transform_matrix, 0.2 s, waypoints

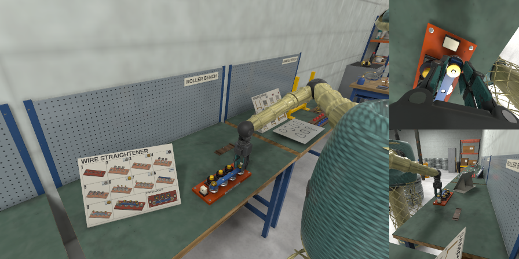R 494 -367 84, -1 0 -100, -97 25 1, 34. Base. Camera 290 603 808, 41 -79 -46, -88 -47 2
matrix: -0.254 -0.967 -0.006 0.494 -0.967 0.254 -0.001 -0.367 0.003 0.005 -1.000 0.084; gripper: 0.034
base: 0.000 0.000 0.000

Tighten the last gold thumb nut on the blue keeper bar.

matrix: -0.254 -0.967 -0.006 0.494 -0.967 0.254 -0.002 -0.368 0.004 0.006 -1.000 0.084
